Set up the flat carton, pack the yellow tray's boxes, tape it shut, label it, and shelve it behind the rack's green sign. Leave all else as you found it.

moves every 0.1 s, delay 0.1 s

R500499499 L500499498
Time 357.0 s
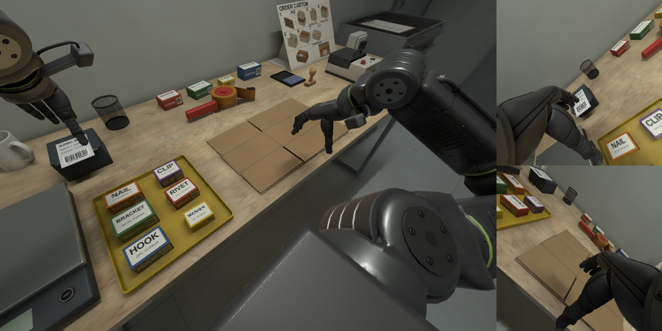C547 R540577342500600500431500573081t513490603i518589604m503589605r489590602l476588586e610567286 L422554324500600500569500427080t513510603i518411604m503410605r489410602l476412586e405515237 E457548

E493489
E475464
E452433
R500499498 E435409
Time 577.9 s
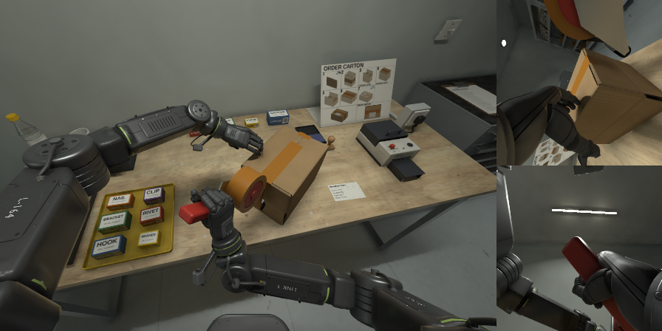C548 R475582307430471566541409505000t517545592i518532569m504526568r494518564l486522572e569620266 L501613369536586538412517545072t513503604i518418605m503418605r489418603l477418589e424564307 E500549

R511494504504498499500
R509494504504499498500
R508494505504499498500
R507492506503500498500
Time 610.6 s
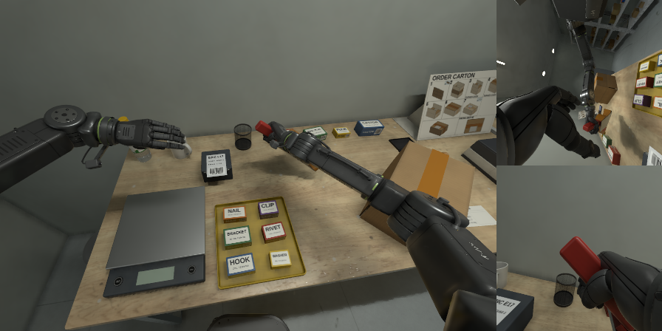C548 R514619387444575534499459591000t513547584i518529566m503525565r494518562l486522571e588589293 L452586343558569543419545538072t513503604i518418606m503418605r489418603l477418589e380562266 E500549

R502544504503494481500
R503538504503495483500
R503530502502496487500
R503517501501498491500
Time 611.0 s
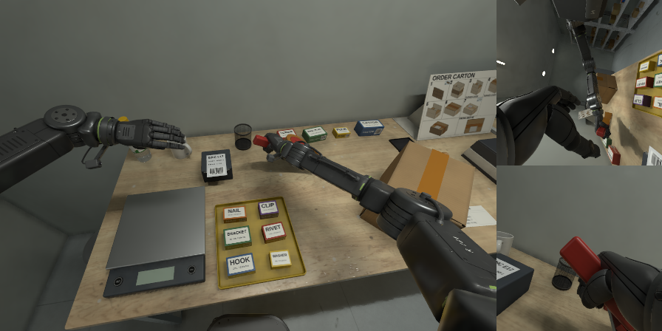C548 R515633389455583533486457589000t513547584i518529566m503525565r494518562l486522571e583590295 L452586343558569543419545538072t513503604i518418606m503418605r489418603l477418589e380562266 E500549

hold
R502501498
hold
hold
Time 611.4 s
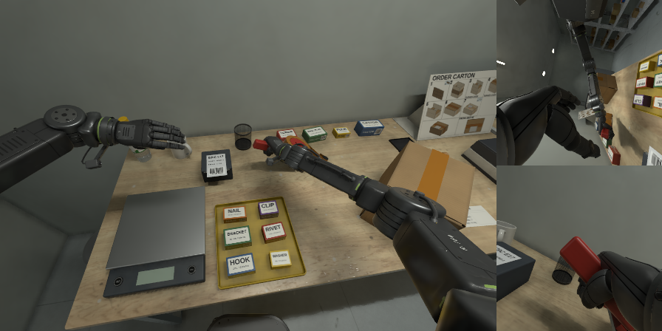C548 R516636389458585533484458589000t513547584i518529566m503525565r494518562l486522571e582590295 L452586343558569543419545538072t513503604i518418606m503418605r489418603l477418589e380562266 E500549

hold
R501498498501500497500
hold
R501501499501500497500
R501506500501500496500
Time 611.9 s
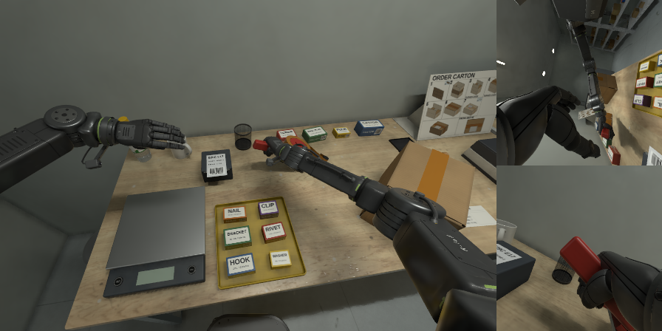C548 R516636389459585533484457589000t513547584i518529566m503525565r494518562l486522571e582590295 L452586343558569543419545538072t513503604i518418606m503418605r489418603l477418589e380562266 E500549

R502513500501500495500
R503518499501500493500
R504522499502500493500
R504523498502500492500
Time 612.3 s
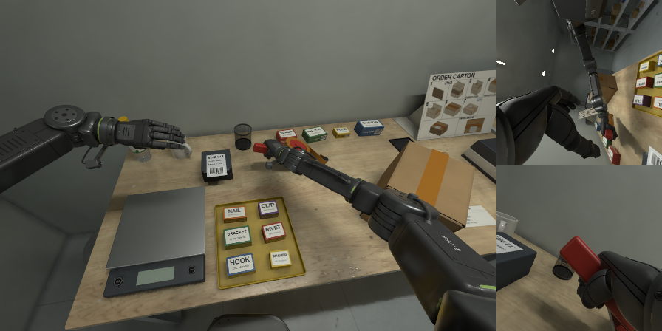C548 R517642389463586534482457589000t513547584i518529566m503525565r494518562l486522571e579592295 L452586343558569543419545538072t513503604i518418606m503418605r489418603l477418589e380562266 E500549

R503524497502500492500
R502523497502500492500
R502523497502501492500
R502522497502501492500
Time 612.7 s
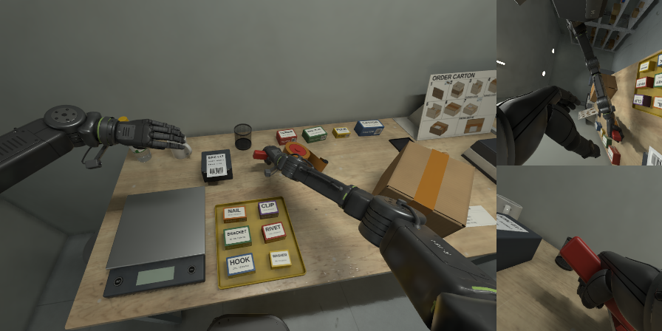C548 R517650389469588536479457588000t513547584i518529566m503525565r494518562l486522571e575596294 L452586343558569543419545538072t513503604i518418606m503418605r489418603l477418589e380562266 E500549

R503519498501500492500
R502514498501500494500
R502508498
R501503498
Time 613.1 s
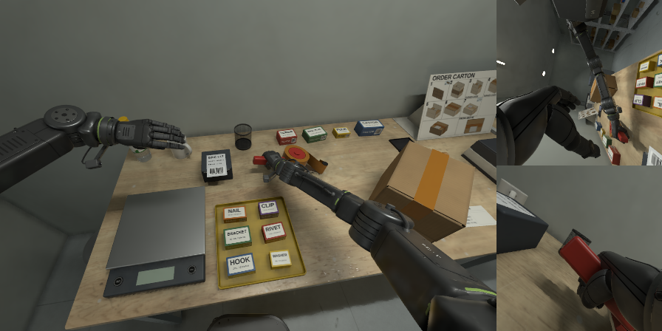C548 R518656389474589536476458587000t513547584i518529566m503525565r494518562l486522571e571599293 L452586343558569543419545538072t513503604i518418606m503418605r489418603l477418589e380562266 E500549

hold
hold
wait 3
R501498500
hold
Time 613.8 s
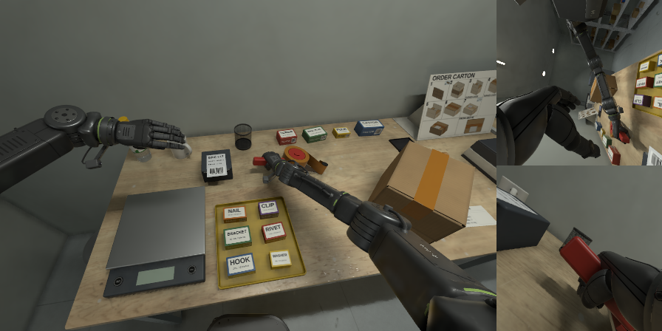C548 R518657389474590536476458587000t513547584i518529566m503525565r494518562l486522571e570599293 L452586343558569543419545538072t513503604i518418606m503418605r489418603l477418589e380562266 E500549

hold
hold
hold
R500499499500500500500t496487516i499514531m501529539r497521531l492525519
Rt501461522i500545541m501548544r494565540l490554519
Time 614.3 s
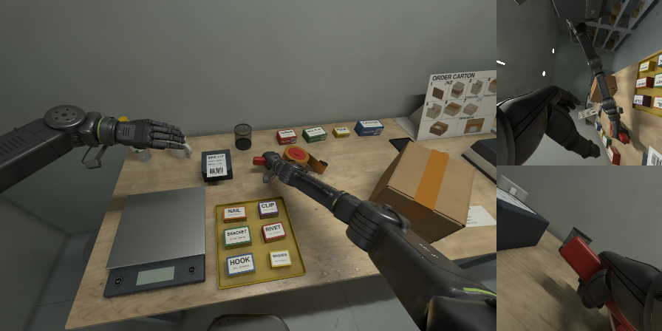C548 R518657389474589536477458588000t512546587i518528568m503525568r493518566l484523574e570599293 L452586343558569543419545538072t513503604i518418606m503418605r489418603l477418589e380562266 E500549

Rt503460519i500542539m501542540r495570535l493554515
R501498498t505468506i501545519m500527515r498533513l500525503
Rt503486501i501507501r500495499l502498499
Rt499505500i500491499m499495498r501484499l501489501
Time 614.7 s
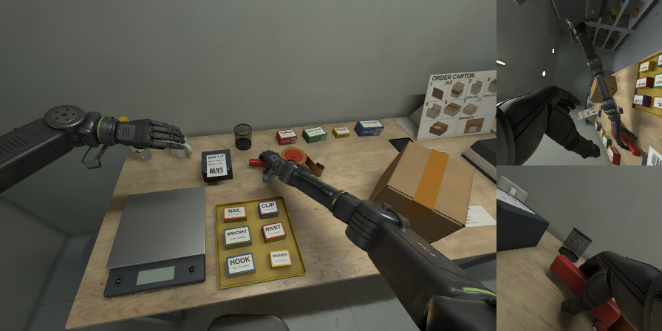C548 R518656390474590536477458588050t516505606i518574607m504562606r489571604l477568591e570599293 L452586343558569543419545538072t513503604i518418606m503418605r489418603l477418589e381562266 E500549

Rt497513499i500486499r500488499
Rt496515498i500490499
Ri500494499m500499500l500499500
Rt499504499
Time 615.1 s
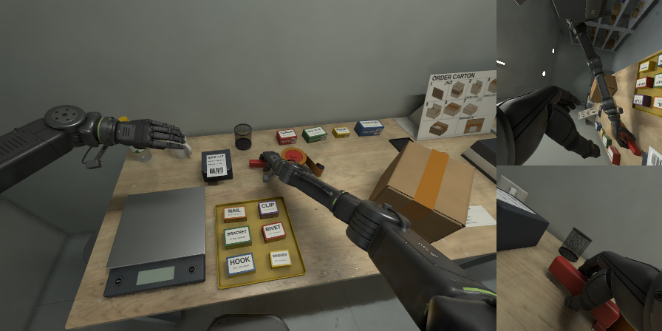C548 R518656390474590536476458588028t513519605i518560606m503559605r489559602l477561592e570599293 L452586343558569543419545538072t513503604i518418606m503418605r489418603l477418589e380562266 E500549

Ri499497499
hold
Rt500493500i499504499m500506500r500507500l500506500
R501498499t500486500i500512500m500512500r501510500l500511500
R501495499t500481500i500520500m500517500r501516500l500513500
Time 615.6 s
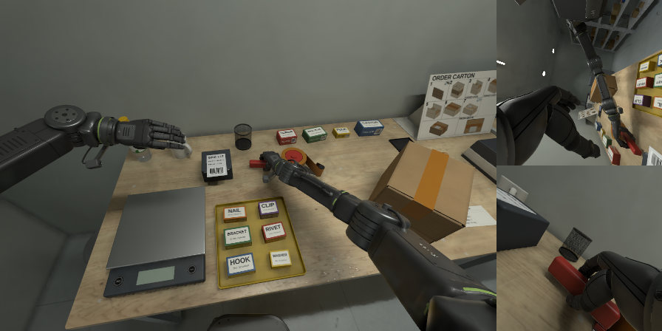C548 R518656390474590536476458588037t512514604i517563605m503564606r489564603l477566592e570599293 L452586343558569543419545538072t513503604i518418606m503418605r489418603l477418589e380562266 E500549

R500491499t500482500i501520500m500517500r501515500l500514498
R500486498t500484500i500518500m500518500r500516499l500513496e509492504
R500480497t500487498i500511499m500515499r500515499l500513494
R501474495
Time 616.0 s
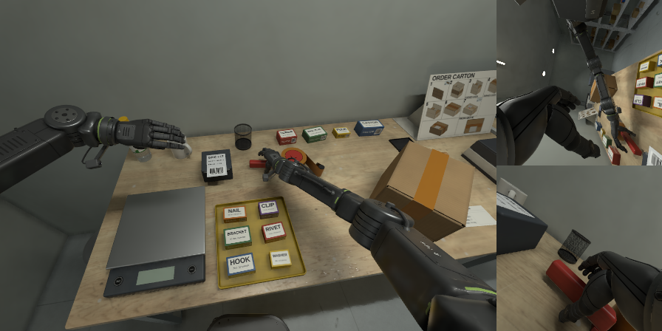C548 R518652390475590536477458588081t512493604i517586605m503586606r490584602l477583588e573597294 L452586343558569543419545538072t513503604i518418606m503418605r489418603l477418589e380562266 E500549

R502469492i500503499r500507500
R503465489t500499500m500501500
R503461486t501500500
R504459483
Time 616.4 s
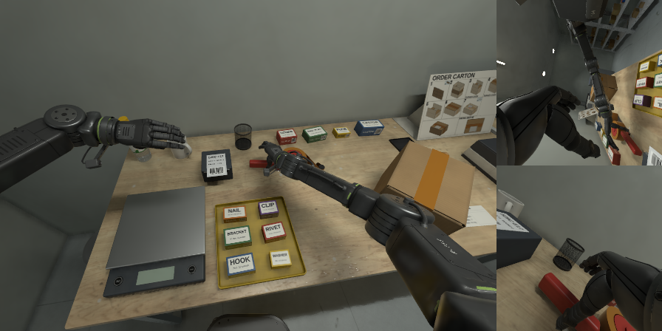C548 R518642387475590537477458588081t512489603i517589604m503590605r490591602l477588585e581593294 L452585343558569543419545538072t513503604i518418606m503418605r489418603l477418589e380562266 E500549

R504456481e529480498
R505453477
R505451473t499500500
R505448470
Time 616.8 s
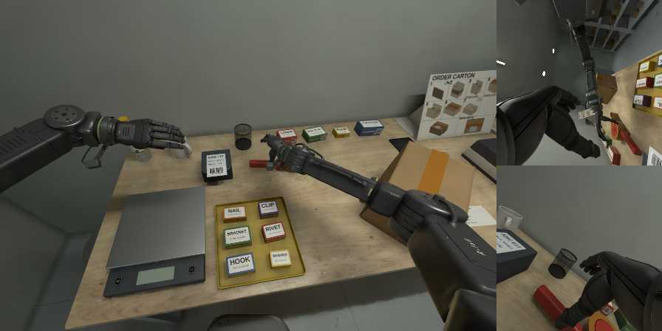C548 R520627380475589537477457587081t513490603i517589604m503590605r490591602l477588585e591587292 L452586343558569543419545538072t513503604i518418606m503418605r489418603l477418589e380562266 E500549

R505446467
R504449468e525477495
R503457472
R501470480
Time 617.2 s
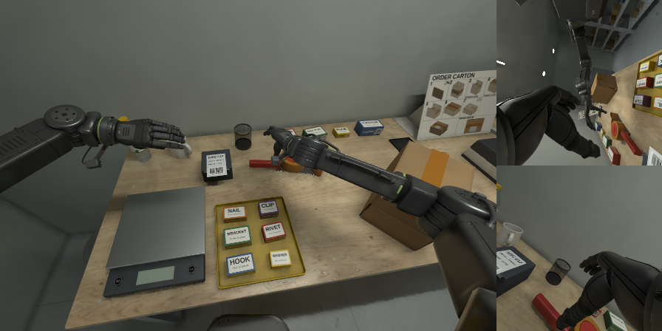C548 R521610370475589537477457587081t512490603i517589604m503590605r490591602l477588585e600580290 L452585343558569543419545538072t513503604i518418606m503418605r489418603l477418589e380562267 E500549

R501483489
hold
hold
hold
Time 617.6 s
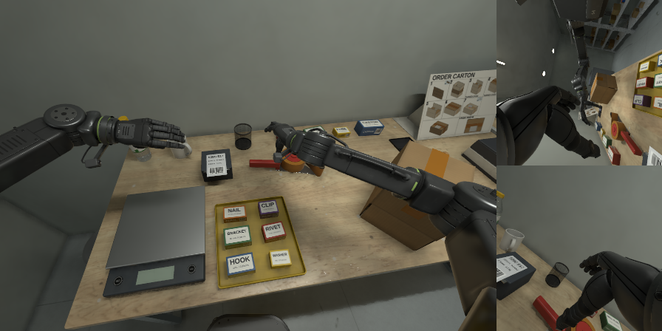C548 R521606368474590536476458588081t512490603i517589604m503590605r490591602l477588585e602578290 L452585343558569543419545538072t513503604i518418606m503418605r489418603l477418589e380561267 E500549

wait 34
R501500498500499499500
R502501496500498498500
R504503494498495496500e502501497
R507505490497492493500e504502495
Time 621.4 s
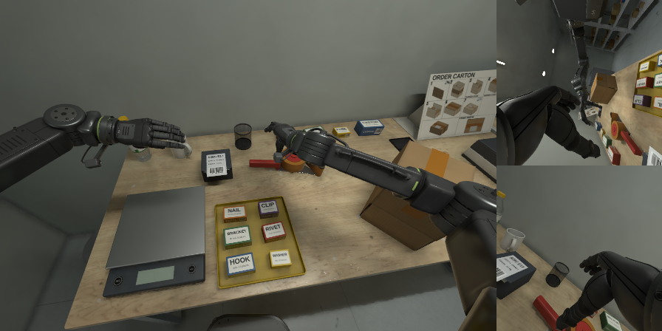C548 R521606367475590536475458587081t512490603i517589604m503590605r490591602l477588585e602578290 L452585343558569543419545538072t513503604i518418606m503418605r489418603l477418589e380561266 E500549

R509506486496488490500e506503492
R511507482496483488500e509502490
R512506478496479488500e511502488
R512504475497474488500e513502486
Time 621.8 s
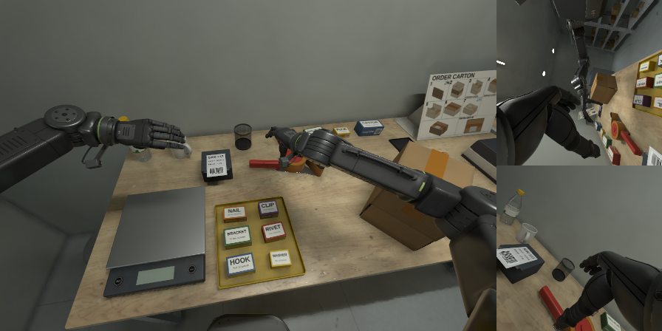C548 R524609363481594529458466584081t512490603i517589604m503590605r490591602l477588585e605579286 L452586343558569543419545538072t513503604i518418606m503418605r489418603l477418589e380562266 E500549

R512500472500471489500e514502485
R512495471503467491500e515501484
R511489470507465493500e515500482
R510484471510464496500e515499482
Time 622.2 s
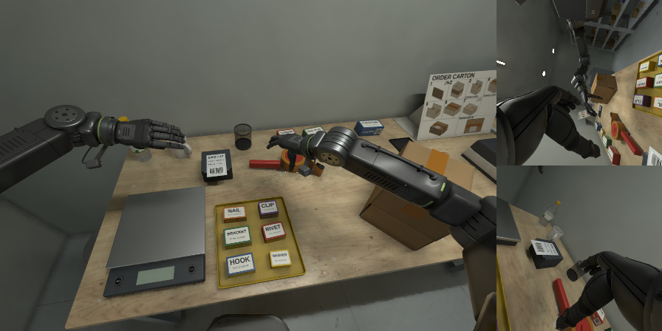C548 R528609354484596523429473565081t512490603i517589604m503590605r490591602l477588585e610579281 L452585343558569543419545538072t513503604i518418606m503418605r489418603l477418589e380562267 E500549

R509478473514464499500
R508474475518466502500e514498482
R507470477521468504500
R506469480523472506500
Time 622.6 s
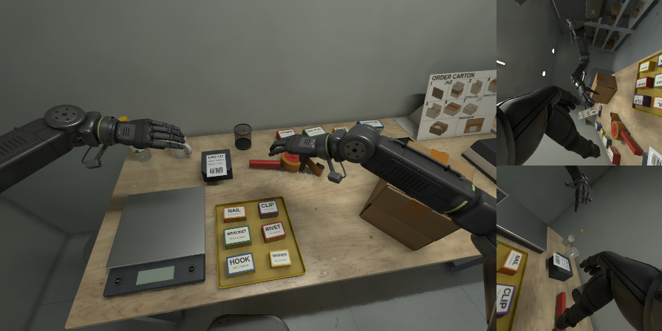C548 R530602346475592531410466527081t512490603i517589604m503590605r490591602l477588585e615578274 L452585343558569543419545538072t513503604i518418606m503418605r489418603l477418589e380562267 E500549

R505468483523475507500e510497485
R505469486523480507500
R505471489521484507500e508496489
R504476491518488506500
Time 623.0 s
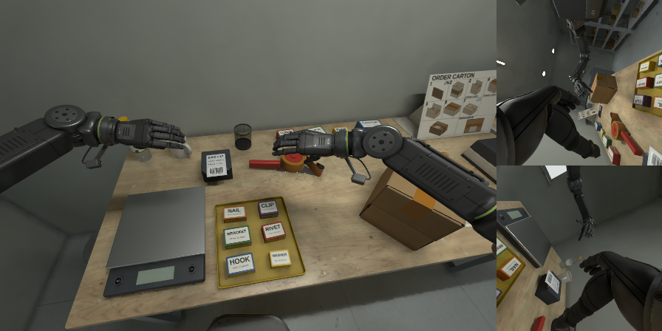C548 R531592341459579545410458492081t512490603i517589604m503590605r490591602l477588585e618577269 L452586343558569543419545538072t513503604i518418606m503418605r489418603l477418589e380562267 E500549

R503481493514491505500e504497494
R502487495509494503500
R501492497505497502500
hold
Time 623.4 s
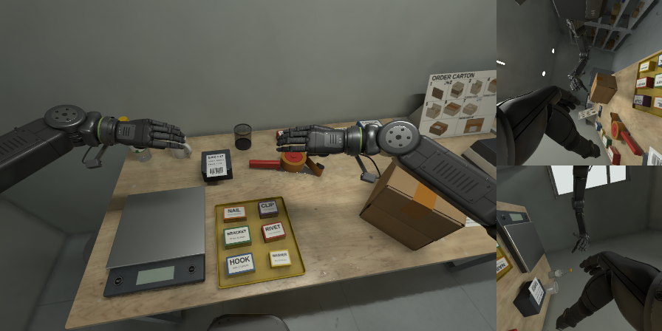C548 R532586339450570552414455476081t512490603i517589604m503590605r490591602l477588585e620577267 L452586343558569543419545538072t513503604i518418606m503418605r489418603l477418589e380562267 E500549

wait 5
R500500498
hold
hold
hold
hold
B501498496
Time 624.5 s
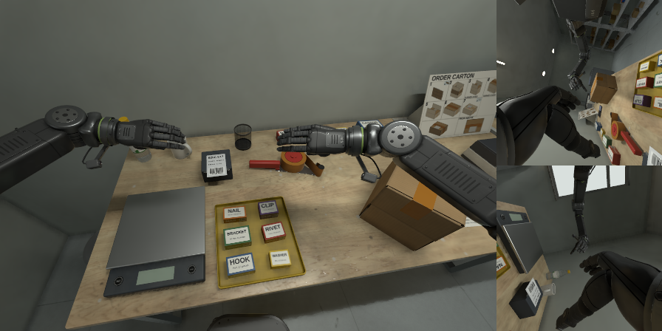C548 R532585339449569552414455475081t512490603i517589604m503590605r490591602l477588585e620577267 L452586343558569543419545538072t513503604i518418606m503418605r489418603l477418589e380562267 E500549

B504492487
B508483474
B512474461
B515466449
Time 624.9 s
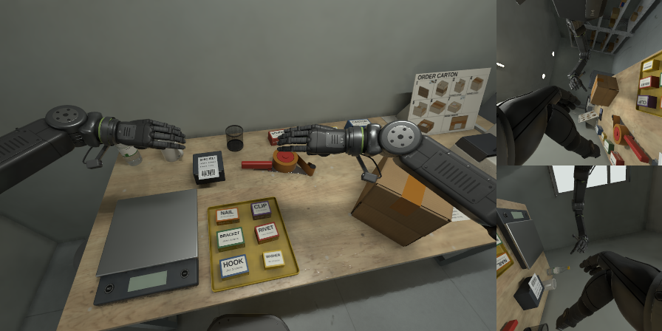C548 R533585340450569552414456475081t512490603i517589604m503590605r490591602l477588585e622577268 L453586344558568544419545538072t513503604i518418606m503418605r489418603l477418589e383562268 E500549

B518460439
B520455431
B521451426
B522449423
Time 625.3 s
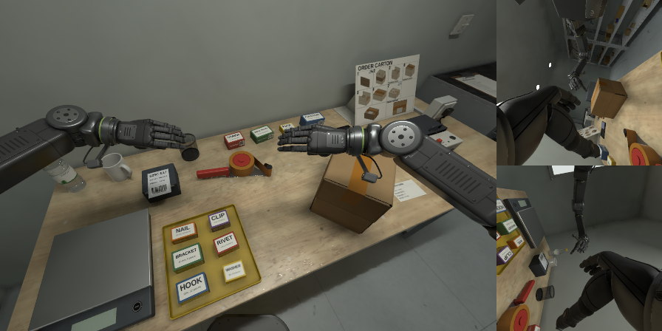C548 R532585339450569552414455476081t512490603i517589604m503590605r490591602l477588585e620577267 L452586343558569543419545538072t513503604i518418606m503418605r489418603l477418589e381562266 E500549

B522448422
B521449423
B520452427
B519457434
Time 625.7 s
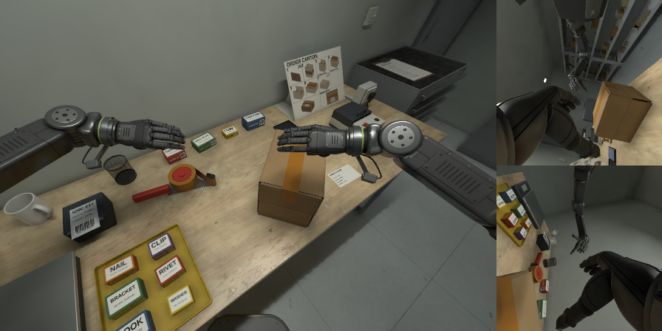C548 R532586339449569552414455475081t512490603i517589604m503590605r490591602l477588585e619576266 L452586343558569543419545538072t513503604i518418606m503418605r489418603l477418589e380562266 E500549

B517463443
B514469453
B510477465
B507486478
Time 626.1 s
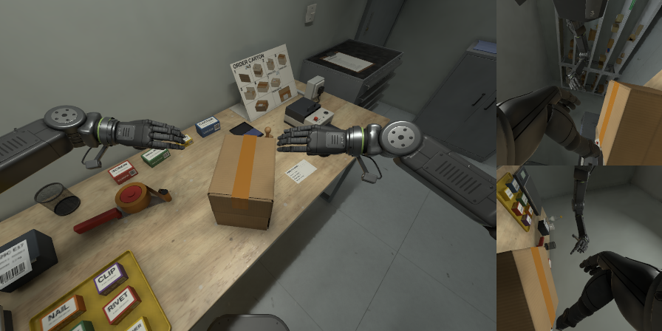C548 R532586339449569552414455475081t512490603i517589604m503590605r490591602l477588585e619576266 L451586343558569543419544538072t513503604i518418606m503418605r489418603l477418589e379562266 E500549

hold
hold
hold
hold
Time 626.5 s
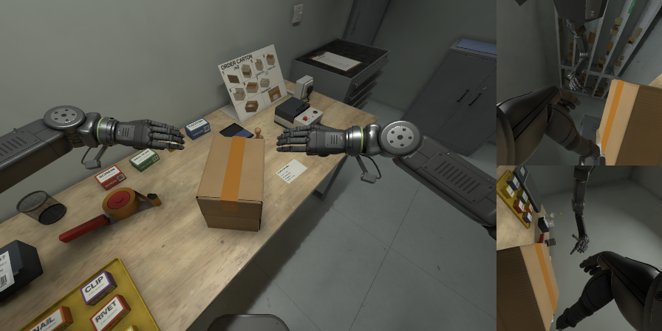C548 R532585339449569552414455475081t512490603i517589604m503590605r490591602l477588585e620577267 L451586343558569543419545538072t513503604i518418606m503418605r489418603l477418589e380562267 E500549

hold
hold
hold
hold
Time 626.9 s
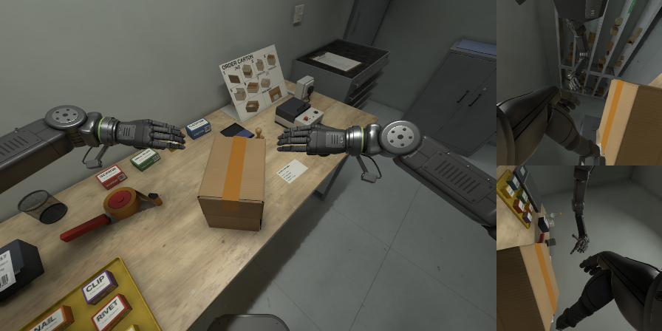C548 R532585339449569552414455475081t512490603i517589604m503590605r490591602l477588585e619577267 L452586343558569543419545538072t513503604i518418606m503418605r489418603l477418589e380562267 E500549

hold
hold
hold
hold
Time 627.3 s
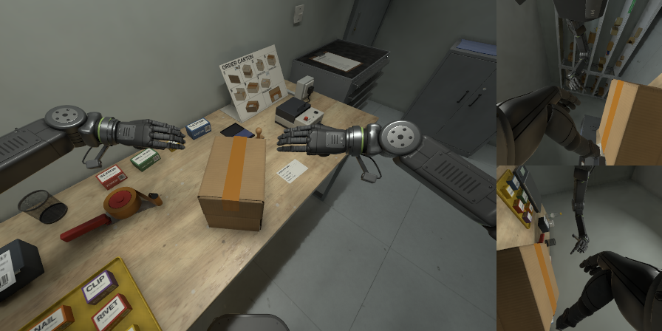C548 R532585339449569552414455475081t512490603i517589604m503590605r490591602l477588585e620577267 L452586343558569543419545538072t513503604i518418606m503418605r489418603l477418589e380562267 E500549

hold
hold
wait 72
R502512504 L499511505t500503500i500497500m500497500r500497500l500498499
R503526510 L498524512t500507499i500494499m500492500r500492500l499494497e509521511
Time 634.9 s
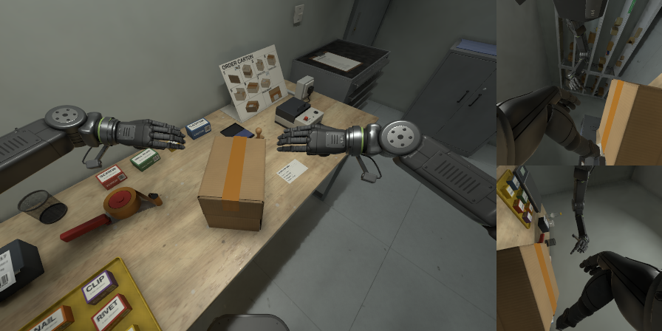C548 R532585339449569552414455475081t512490603i517589604m503590605r490591602l477588585e620577267 L452586343558569543419545538073t513503604i518418606m503418605r489418603l477418589e380562267 E500549

R503542517500499501500 L498540518500500499500i500493499
R502551522 L498551522e520539518
R502556523500499501500 L497556522500500499500l500499499
R501556521500499501500 L496557521500500499500
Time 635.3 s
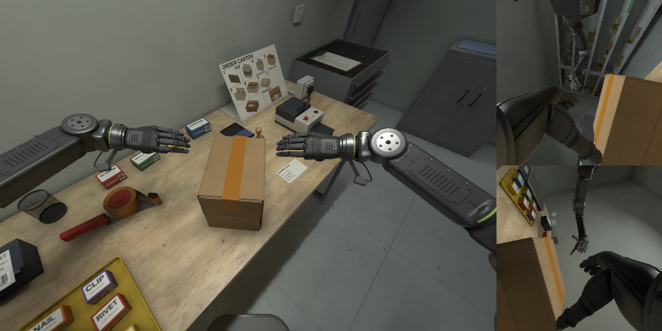C548 R533598345448568551415454474081t512490603i517589604m503590605r490591602l477588585e614586269 L451598349559568543420546538080t512510603i518412605m503411605r489410603l476412586e386572272 E500549

R501555516 L497555518
R500553511501500501500e479525504 L498552515500500499500l501500500
R500549507 L500550512l501501501
R499546504501500501500 L502547509501500500500
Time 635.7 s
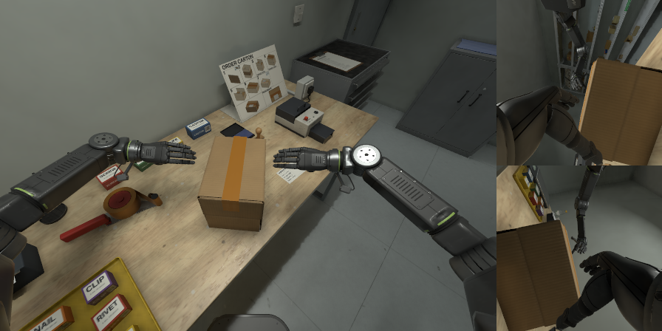C548 R533617351446567551416453473081t512490603i517589604m503590605r490591602l477588585e607595270 L450617356561567542421547538080t512510603i518412605m503410605r489410603l476412586e394582278 E500549

R498545502 L504546505l499500500
R496544500500500500500 L504543501l500499500
R496536499 L505537499
R495527498 L505527498
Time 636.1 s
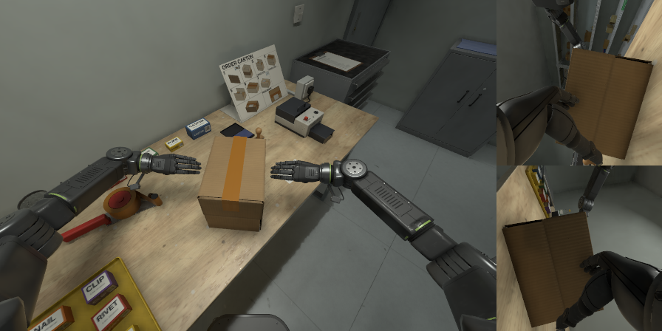C548 R532632352445567551416452473081t512490603i517589604m503590605r490591602l477588585e601601270 L451632358561567543421547539080t512510603i518412605m503410605r489410603l477413586e401589281 E500549

R494514498 L507516497e509504506
R493506498 L508507497
R490501499 L511501498500500500500
R489501499e497500506 L513500498
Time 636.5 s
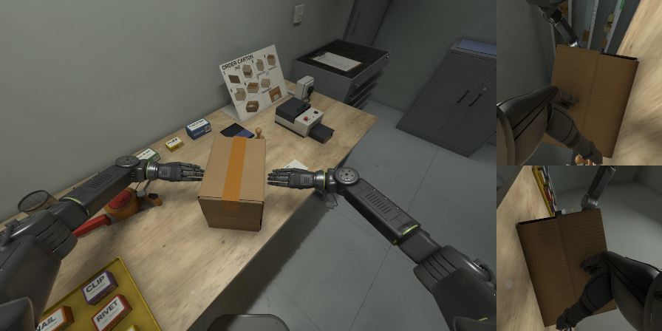C548 R530638352446567551416453473081t512490603i517589604m503590605r490591602l477588585e599603270 L453638357561567543421547539080t512510603i518412605m503410605r489410603l477412586e403590282 E500549

R490500500 L512499499e505506501
R493500500 L509499499
R496499500 L506499499
hold
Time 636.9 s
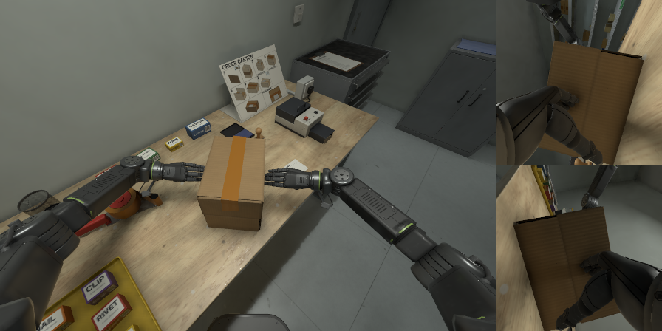C548 R527638352446567551416453473081t512490603i517589604m503589605r490590602l477588585e598603271 L456638357561567543421547539080t512510603i518413605m503412606r489410603l477412586e404592282 E500549

hold
Rm500502500 Lm501497499
Li500496498m501496499r500498499
Rm500503500
Ri501503499 Li500495498r501498499
Li500494498m501495499r501497499
R498500499i501502499m501504500
R497500499i501501499m501504499r499502499 L503500499i500493497m501494499
R496500499i501500500 L505500498r500498499
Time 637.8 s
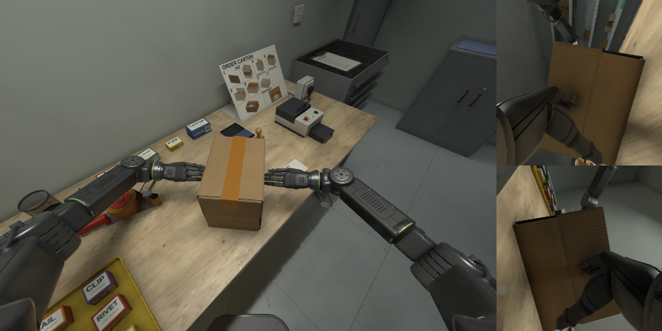C548 R527637352446567551416452473081t512490603i518588604m503588606r490589603l477588585e598603271 L456638358561567543421548539080t512510603i518413605m504412605r490410602l477412586e404592282 E500549

R495500500i500499500m500505499
Ri500498501m500506499 Li500493497m500494500
R496498500i500498501m500507499 L505498498i500492497
R496496500i500497501m501508499r499504499 L505496498i500491496
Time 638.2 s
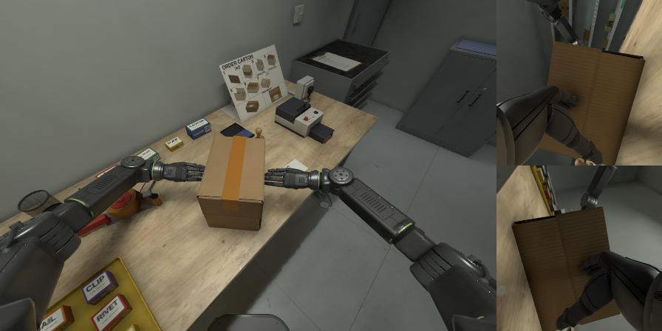C548 R527637352445566551417452473081t512490603i518585605m503586605r490588602l477588585e598603272 L457638358561566543421548539080t512510603i518414605m504412605r490411602l477412586e404592282 E500549

R497492500i500496501m501509499r499505499 L505493498m500492499r499497500
R497490500m501511499 L504489499i500490496
R497488499i500503500m501512498r499507498 L504487499m500491498
R497489498i500506499m500513498r499508498 L505487499r499497499
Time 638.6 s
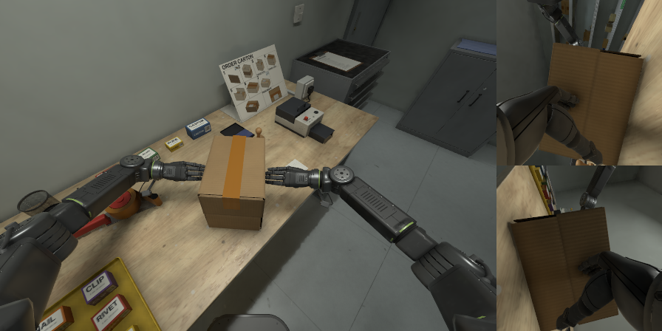C548 R527635352446567551416452473080t512490603i518582606m504585606r490587603l477588585e599602271 L457636357561567543421547539080t512510603i518412605m504412606r490410602l477412586e403591281 E500549

R496492498i500507498m500514497r499509497 Li500491496
Ri500506498m500515497
R495498499i500506498m500515497r499509497 Lm499492498
Ri500507498
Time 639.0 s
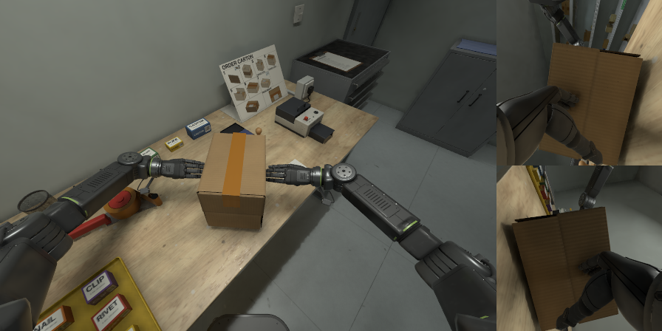C548 R527633352446566551416452473081t512490603i518585606m503586606r489589602l477588585e600602272 L457633357561567543421547539080t512510603i518411604m504411606r490410602l477412586e402590281 E500549

Ri500507497m500515496 Lm499491498
Ri500507497m500515496r499508497
Ri500507497 Li501491496
Ri500508497m500515496
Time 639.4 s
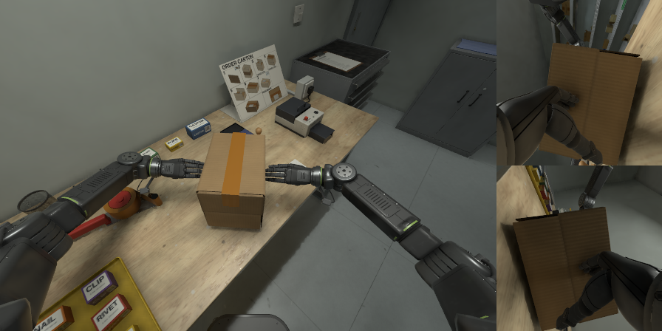C548 R527633352446566551416452473081t512490603i517587605m503588605r489590602l477588585e600602271 L456633357561566543421548539080t512510603i517411604m504411606r489410602l477412586e402590281 E500549

Lm499490497
hold
Ri501507497m501514497r500506498
Rm501514497r500505499 Li501490496
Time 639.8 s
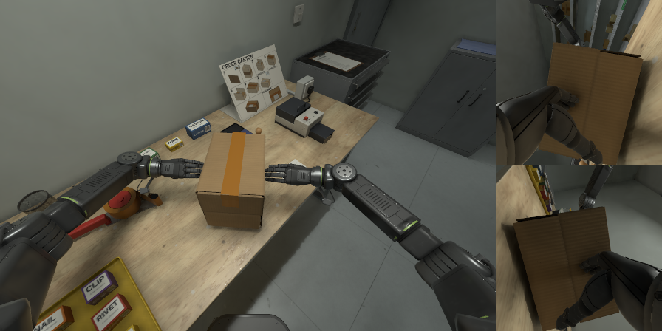C548 R527633352445566551416452473081t512490603i518589604m504590605r489592601l477588585e600601271 L456633357561566543421548539080t512510603i517412604m503411605r490410602l477412586e402590281 E500549

Ri501507497 Lr499498499
Rr500504499
R495498498499500499500i500507497 L507498498499500501500m499490498
R496494495496499499500r499503499 L508494495496499501500
R498489491493499499500m500514497 L509488490493499502500m499489498r500498500
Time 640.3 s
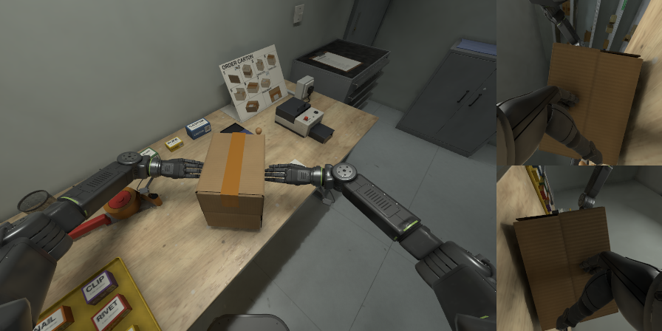C548 R528632352445567550417452474081t512490603i518589604m504590605r490592602l477588585e600601271 L456633357561567541421548539080t512510603i518412604m503411605r489410602l477412586e401590280 E500549

R501482486488498499500 L511482484489498502500i501489496
R503477483485498500500r499502499 L513477479485498502500
R504475480482498500500 L514475474482498501500
R505477479481498500500 L515476472481498501500i501490495
